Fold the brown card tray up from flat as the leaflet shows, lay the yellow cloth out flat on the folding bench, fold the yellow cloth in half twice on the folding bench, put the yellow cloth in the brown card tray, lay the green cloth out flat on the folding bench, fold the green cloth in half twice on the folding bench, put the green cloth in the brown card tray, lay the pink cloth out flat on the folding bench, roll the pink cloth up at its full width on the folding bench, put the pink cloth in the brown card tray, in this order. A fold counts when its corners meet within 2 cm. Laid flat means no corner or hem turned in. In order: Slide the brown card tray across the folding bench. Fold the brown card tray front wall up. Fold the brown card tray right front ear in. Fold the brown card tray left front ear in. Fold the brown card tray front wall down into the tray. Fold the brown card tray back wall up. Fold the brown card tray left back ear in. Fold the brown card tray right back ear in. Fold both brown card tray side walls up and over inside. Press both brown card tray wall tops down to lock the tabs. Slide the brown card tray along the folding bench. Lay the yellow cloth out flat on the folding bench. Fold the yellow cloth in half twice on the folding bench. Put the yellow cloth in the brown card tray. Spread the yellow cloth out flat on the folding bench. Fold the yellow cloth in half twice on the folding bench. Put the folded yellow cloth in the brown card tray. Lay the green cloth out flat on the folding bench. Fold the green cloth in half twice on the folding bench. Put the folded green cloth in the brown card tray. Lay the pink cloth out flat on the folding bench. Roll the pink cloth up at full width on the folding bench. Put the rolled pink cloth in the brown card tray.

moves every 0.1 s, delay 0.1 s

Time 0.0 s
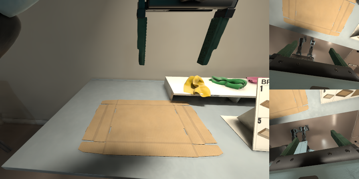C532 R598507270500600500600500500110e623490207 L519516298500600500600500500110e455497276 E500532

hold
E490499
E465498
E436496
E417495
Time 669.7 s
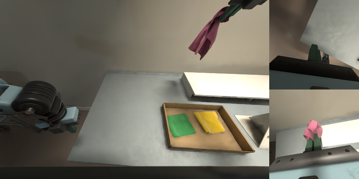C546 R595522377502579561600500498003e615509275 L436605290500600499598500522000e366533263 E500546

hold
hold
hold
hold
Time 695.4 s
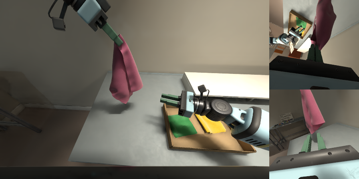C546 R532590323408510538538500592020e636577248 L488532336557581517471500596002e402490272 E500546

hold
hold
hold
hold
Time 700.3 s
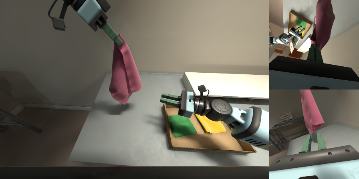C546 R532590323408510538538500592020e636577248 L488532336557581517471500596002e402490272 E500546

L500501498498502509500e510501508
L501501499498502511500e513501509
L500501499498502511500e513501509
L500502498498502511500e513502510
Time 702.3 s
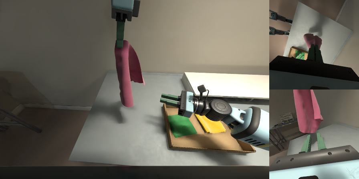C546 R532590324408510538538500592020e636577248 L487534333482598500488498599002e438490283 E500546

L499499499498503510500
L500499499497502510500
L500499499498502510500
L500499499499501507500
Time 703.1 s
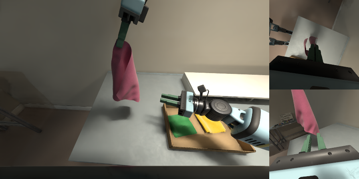C546 R532590324408510538538500592020e636577248 L487533332463593497492500600002e450491283 E500546

hold
hold
hold
hold
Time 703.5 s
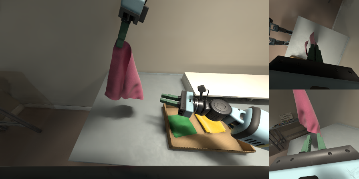C546 R532590324408510538538500592020e636577248 L487533332463593497492500600002e450491283 E500546

hold
hold
hold
hold
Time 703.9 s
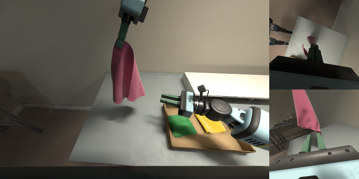C546 R532590324408510538538500592020e636577248 L487533332463593497492500600002e450491283 E500546

hold
hold
hold
hold
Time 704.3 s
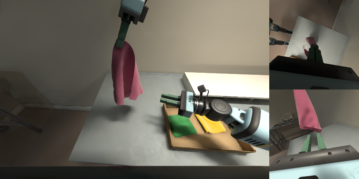C546 R532590324408510538538500592020e636577248 L487533332463593497492500600002e450491283 E500546

hold
hold
hold
hold
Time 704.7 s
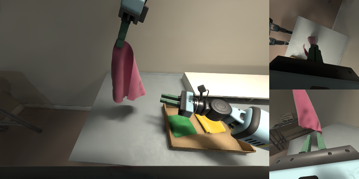C546 R532590324408510538538500592020e636577248 L487533332463593497492500600002e450491283 E500546

hold
hold
hold
hold
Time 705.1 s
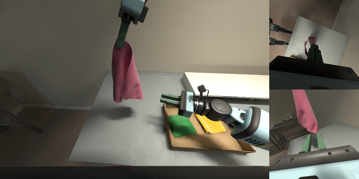C546 R532590324408510538538500592020e636577248 L487533332463593497492500600002e450491283 E500546

hold
hold
hold
hold
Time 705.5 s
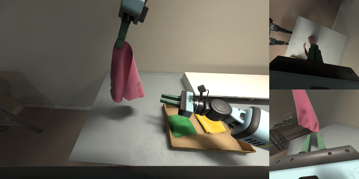C546 R532590324408510538538500592020e636577248 L487533332463593497492500600002e450491283 E500546

hold
hold
hold
hold
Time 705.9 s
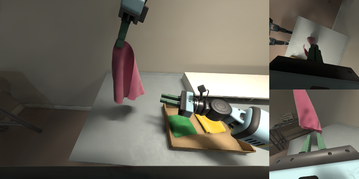C546 R532590324408510538538500592020e636577248 L487533332463593497492500600002e450491283 E500546

hold
hold
hold
hold
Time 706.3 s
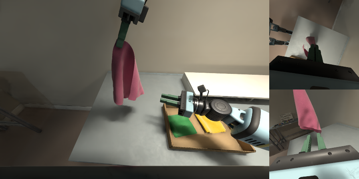C546 R532590324408510538538500592020e636577248 L487533332463593497492500600002e450491283 E500546

hold
hold
hold
hold
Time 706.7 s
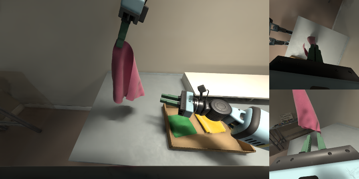C546 R532590324408510538538500592020e636577248 L487533332463593497492500600002e450491283 E500546

hold
hold
hold
hold
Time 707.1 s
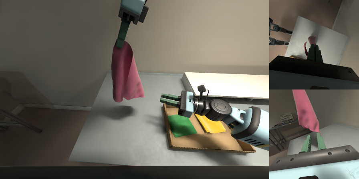C546 R532590324408510538538500592020e636577248 L487533332463593497492500600002e450491283 E500546

hold
hold
hold
hold
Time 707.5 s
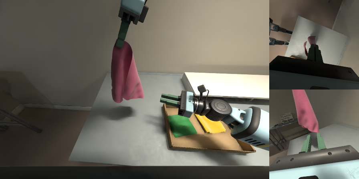C546 R532590324408510538538500592020e636577248 L487533332463593497492500600002e450491283 E500546

hold
hold
hold
hold
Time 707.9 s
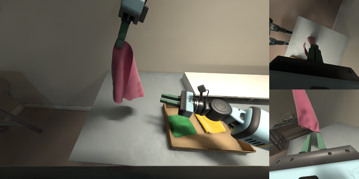C546 R532590324408510538538500592020e636577248 L487533332463593497492500600002e450491283 E500546

hold
hold
hold
hold
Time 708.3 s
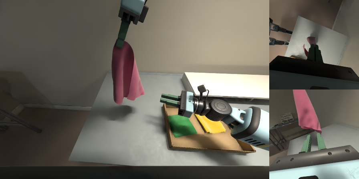C546 R532590324408510538538500592020e636577248 L487533332463593497492500600002e450491283 E500546

hold
hold
hold
hold
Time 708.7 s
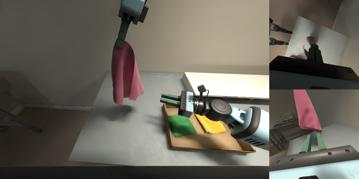C546 R532590324408510538538500592020e636577248 L487533332463593497492500600002e450491283 E500546

hold
hold
hold
hold
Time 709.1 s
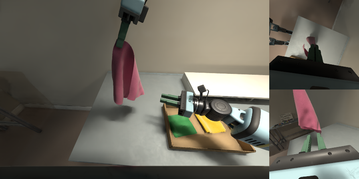C546 R532590324408510538538500592020e636577248 L487533332463593497492500600002e450491283 E500546

hold
hold
hold
hold
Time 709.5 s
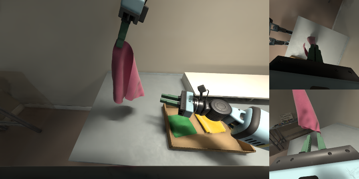C546 R532590324408510538538500592020e636577248 L487533332463593497492500600002e450491283 E500546

hold
hold
hold
hold
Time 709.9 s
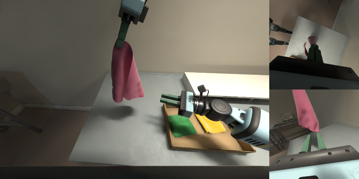C546 R532590324408510538538500592020e636577248 L487533332463593497492500600002e450491283 E500546

hold
hold
hold
hold
hold
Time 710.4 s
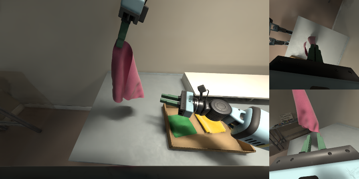C546 R532590324408510538538500592020e636577248 L487533332463593497492500600002e450491283 E500546

hold
hold
hold
hold
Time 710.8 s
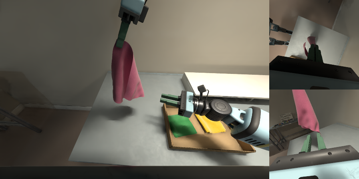C546 R532590324408510538538500592020e636577248 L487533332463593497492500600002e450491283 E500546

hold
hold
hold
hold
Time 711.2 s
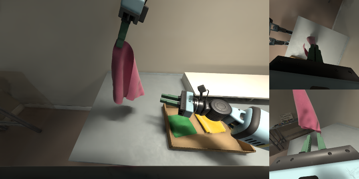C546 R532590324408510538538500592020e636577248 L487533332463593497492500600002e450491283 E500546

hold
hold
hold
hold
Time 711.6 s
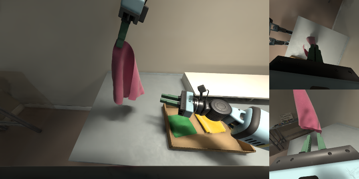C546 R532590324408510538538500592020e636577248 L487533332463593497492500600002e450491283 E500546

hold
hold
hold
hold
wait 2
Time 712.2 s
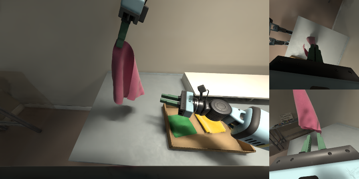C546 R532590324408510538538500592020e636577248 L487533332463593497492500600002e450491283 E500546

hold
hold
hold
hold
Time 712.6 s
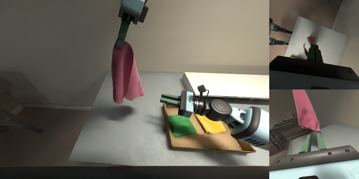C546 R532590324408510538538500592020e636577248 L487533332463593497492500600002e450491283 E500546

hold
hold
hold
hold
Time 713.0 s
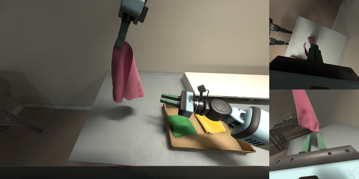C546 R532590324408510538538500592020e636577248 L487533332463593497492500600002e450491283 E500546

hold
hold
hold
hold
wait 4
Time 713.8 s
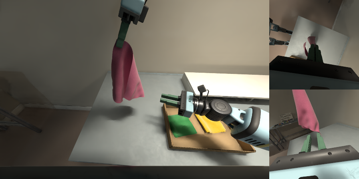C546 R532590324408510538538500592020e636577248 L487533332463593497492500600002e450491283 E500546

hold
hold
hold
hold
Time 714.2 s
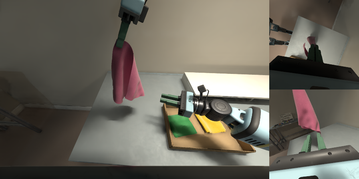C546 R532590324408510538538500592020e636577248 L487533332463593497492500600002e450491283 E500546

hold
hold
hold
hold
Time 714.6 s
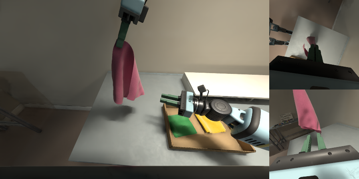C546 R532590324408510538538500592020e636577248 L487533332463593497492500600002e450491283 E500546

hold
hold
hold
hold
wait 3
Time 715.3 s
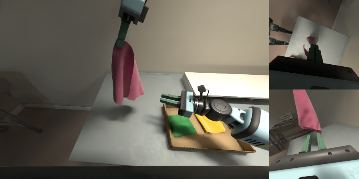C546 R532590324408510538538500592020e636577248 L487533332463593497492500600002e450491283 E500546

hold
hold
hold
hold
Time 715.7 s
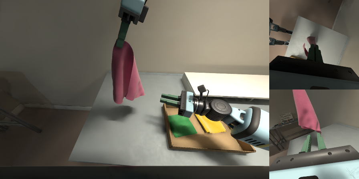C546 R532590324408510538538500592020e636577248 L487533332463593497492500600002e450491283 E500546

hold
hold
hold
hold
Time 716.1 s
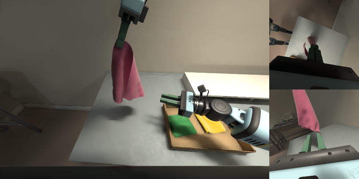C546 R532590324408510538538500592020e636577248 L487533332463593497492500600002e450491283 E500546

hold
hold
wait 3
Re499504498 L500501500500498500500
R500501500500501500500 L500501500500497500500
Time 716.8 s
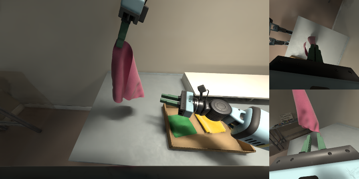C546 R532590324408510538538500592020e636577248 L487533332463593497492500600002e450491283 E500546

L500500500500496500500
R500500500 L500500499500495500500
R500500500500501500500 L500501499500494500500
L500501500500493500500
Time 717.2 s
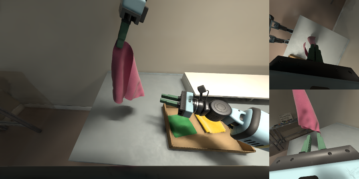C546 R532590324409510539539500592020e636578247 L487533332463593494485500599002e450492283 E500546

R500500500500501500500 L499500500500491500500
R500500500500502500500 L500500500500491500500
L500501500500490500500
R499500500500501500500 L500501500500489500500e505502500
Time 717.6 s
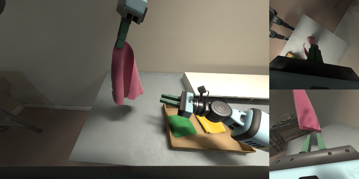C546 R532590324410510541542500591020e636578247 L487533332464593490472500596002e451493284 E500546

R499500500500502500500 L500501500500488500500
R499499500500502500500 L500500499500487500500
R499499500500502500500 L499500499500487500500
R499500500500502500500 L499501500500486500500e504501499
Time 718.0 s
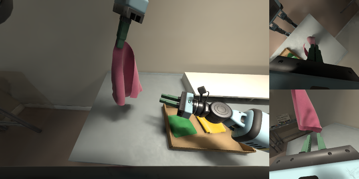C546 R531590324411510544544500590020e637577247 L487533331467593483454500589002e453494285 E500546

R498501500500502500500 L500502500500485500500e506500498
R498500500500502500500 L501501499500485500500e505500499
R498500500500502500500 L500501500500485500500e503500499
R498500500500502500500 L499502500500484500500e502501500
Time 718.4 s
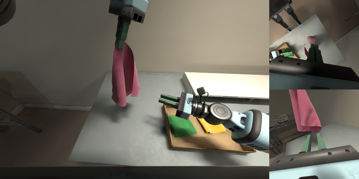C546 R530590324412510546547500588020e637576248 L487534331472593476435500576002e455495284 E500546

R497500500500502500500 L500502500500484500500e501501500
R497500500500502500500 L500501500500484500500e500501501
R497499500500502500500 L500500499500484500500e498501501
R496501499500502500500 L500503499500483500500e494503504
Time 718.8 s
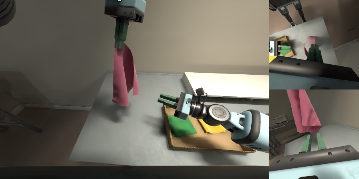C546 R529590324414510549549500587020e637575249 L487535331479593470418500558002e455495285 E500546

R496500500501503500500 L500501500500483500500e491503505
R495500500500503500500 L500500500500483500500e489503505
R495500500500502500500 L500502500500483500500e488504505
R495501500500502500500 L500503500500484499500e487504505
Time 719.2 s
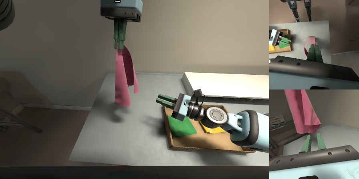C546 R527590323416510553553500585020e637573251 L487536331487593465406500535002e452496287 E500546

R495500500500502500500 L500501500500484499500e486502504
R496499500500502500500 L500501499500484500500
R495499499500502500500 L500501499500484500500
R495501499500502500500 L500502499500484500500
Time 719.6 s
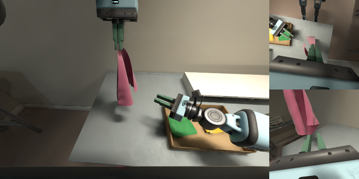C546 R525590323417510555556500583020e636571254 L487536330496593463401500510002e446496288 E500546

R495500500500502500500 L500501500500485500500e486501502
R495500500500502500500 L500501500500486500500
R494500500500502499500 L500501500500487500500
R494500500500502499500 L500501500500488500500
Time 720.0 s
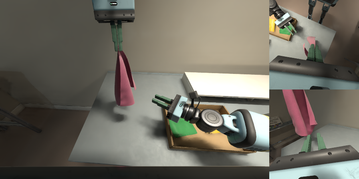C546 R523590323419510558558500581020e635570256 L487537330505593463401500488002e441496288 E500546

R495500500500502500500 L501501499500488500500
R496500501 L500501500500488499500e487501501
R496500501500501500500 L500500500500489499500e487502502
R495500500500502500500 L500501500500491500500
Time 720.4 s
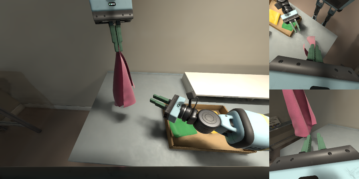C546 R521590323420510560560500580020e634569260 L487537330512593465405501469002e436495287 E500546

R496499500 L501500500500492500500
R497501500500501500500 L500501500500492500500
R497500500500501500500 L500500500500493500500
R497500500 L500500500500494500500e494501501
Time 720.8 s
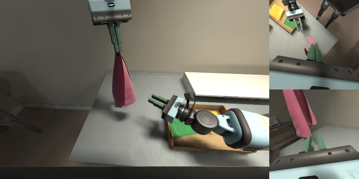C546 R519590323422510561562500579020e633570262 L487537330516593467409501458002e433495287 E500546

R498500500 L500501500500496500500e494503502
R499500500500501500500 L500501500500497500500e495503502
L501500500500497500500
R500500500
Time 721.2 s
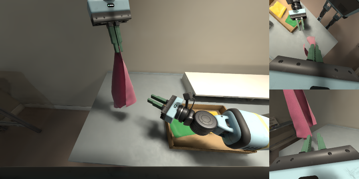C546 R518590323422510562563500578020e632570262 L487537330518593467412500452002e431495287 E500546

hold
hold
hold
hold
hold
